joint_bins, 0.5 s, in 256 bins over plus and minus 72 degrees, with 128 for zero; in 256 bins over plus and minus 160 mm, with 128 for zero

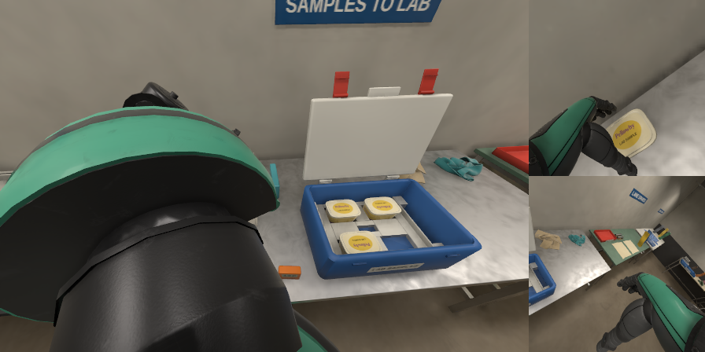R joints 122 31 -72 60 -102 101 -153, 546 -210 1502, 0 0 -100, 100 0 0, 96, tips 15 -12 123, 21 106 124, 4 106 125, -13 107 122, -28 104 102. L joints 56 93 -107 52 114 -23 24, 206 825 924, -4 -8 -100, -40 -91 9, 96, tips 15 11 123, 21 -105 124, 4 -105 125, -12 -106 122, -27 -101 104. Torso joints 399. Base. Head 62 42. Camera 45 74 1465, 34 66 -67, 88 -47 -1

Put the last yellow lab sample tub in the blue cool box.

128 128 128 128 128 128 128 255 128 128 128 128 128 128 128 128 128 128 128 128 128 128 128 127 126 126 126 133 129 125 255 128 128 128 128 128 128 128 128 128 128 128 128 128 128 128 128 128 128 128 128 128
